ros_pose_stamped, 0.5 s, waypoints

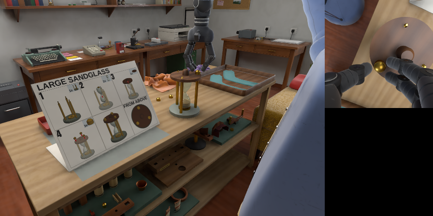R 594 -227 229, 0 0 -100, 94 34 0, 24, tips 0 -24 177, 15 23 178, -15 23 178. Base. Camera 24 578 493, 63 -64 -44, -71 -70 -1
pose: {position: {x: 0.5935, y: -0.2272, z: 0.2289}, orientation: {x: -0.574, y: -0.819, z: -0.001, w: 0.002}}
gripper: {position: 0.0244}
thumb: {thumb_x: 0.0000, thumb_y: -0.0240, thumb_z: 0.1769}
index: {index_x: 0.0152, index_y: 0.0229, index_z: 0.1779}
middle: {middle_x: -0.0152, middle_y: 0.0228, middle_z: 0.1777}
base: {forward: 0.0000, left: 0.0000, turn_left: 0.000}

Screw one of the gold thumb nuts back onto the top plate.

pose: {position: {x: 0.5966, y: -0.2303, z: 0.2289}, orientation: {x: -0.142, y: -0.990, z: -0.001, w: 0.001}}
gripper: {position: 0.0239}
thumb: {thumb_x: 0.0000, thumb_y: -0.0239, thumb_z: 0.1769}
index: {index_x: 0.0152, index_y: 0.0222, index_z: 0.1781}
middle: {middle_x: -0.0152, middle_y: 0.0231, middle_z: 0.1776}
base: {forward: 0.0000, left: 0.0001, turn_left: 0.000}
